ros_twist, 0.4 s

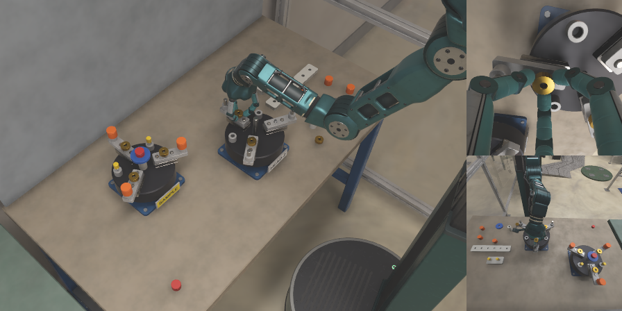R 564 -55 136, 0 0 -100, -85 53 0, 25, tips 0 -22 153, 18 10 153, -17 10 154. Camera 120 824 1221, 28 -53 -80, -88 -47 1

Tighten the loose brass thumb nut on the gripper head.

twist: {linear: {x: 0.001, y: 0.000, z: 0.000}, angular: {x: 0.01, y: 0.00, z: -1.19}}
gripper: {position: 0.008}
thumb: {thumb_x: 0.000, thumb_y: 0.032, thumb_z: -0.015}
index: {index_x: -0.037, index_y: -0.019, index_z: -0.022}
middle: {middle_x: 0.037, middle_y: -0.021, middle_z: -0.024}
